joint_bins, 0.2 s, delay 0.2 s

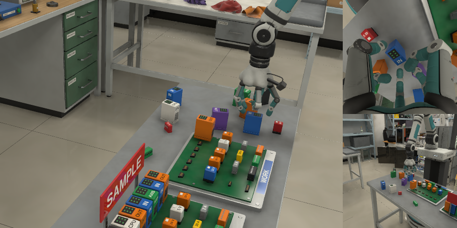R joints -3 22 134 0 23 1, 427 24 70, 0 0 -100, 100 4 0, 57, tips 0 -57 147, 26 -9 109, 15 21 147, -15 21 147, -25 -8 108. Torso joints 712. Base. Camera 300 1332 685, 25 -85 -46, -94 -32 8

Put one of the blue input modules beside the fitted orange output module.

128 132 127 128 125 128 92 128 128 128 128 128 128 128 128 128 128 128 128 128 128 128 128 128 128 128
